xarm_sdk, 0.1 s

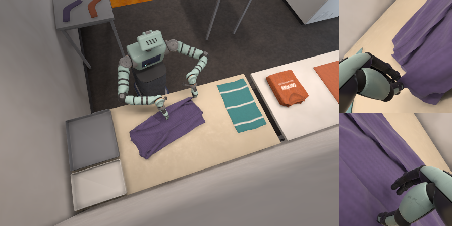R 621 -101 52, -10 -1 -99, 99 10 -10, 46, tips 12 10 104, 18 68 106, 3 69 105. L 582 212 80, 0 0 -100, -99 -10 0, 0, tips 14 -42 101, 18 -50 106, 4 -38 101. Base. Camera 1051 -320 1430, -29 18 -94, 46 89 3
right.set_servo_cartesian([620.9, -101.0, 52.0, -174.1, -0.1, 95.8])
right.set_gripper_position(480)
right.move_thumb(12.3, 10.4, 104.5)
right.move_index(18.0, 68.4, 105.6)
right.move_middle(3.1, 68.7, 105.3)
left.set_servo_cartesian([582.1, 212.1, 80.2, 179.9, -0.1, -84.2])
left.set_gripper_position(0)
left.move_thumb(13.7, -41.7, 101.0)
left.move_index(18.3, -49.9, 105.6)
left.move_middle(4.1, -38.4, 101.1)
base.move(0.0, 0.0, 0.0)

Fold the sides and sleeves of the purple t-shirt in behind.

right.set_servo_cartesian([616.9, -104.2, 45.4, -172.9, 0.0, 95.8])
right.set_gripper_position(533)
right.move_thumb(12.3, 6.9, 104.5)
right.move_index(18.0, 71.5, 105.6)
right.move_middle(3.1, 71.8, 105.3)
left.set_servo_cartesian([582.0, 212.2, 80.2, 179.9, -0.1, -84.2])
left.move_thumb(17.2, -64.3, 86.4)
left.move_index(16.4, -25.6, 93.3)
left.move_middle(4.2, -36.7, 100.0)
base.move(-0.3, 0.0, 0.0)
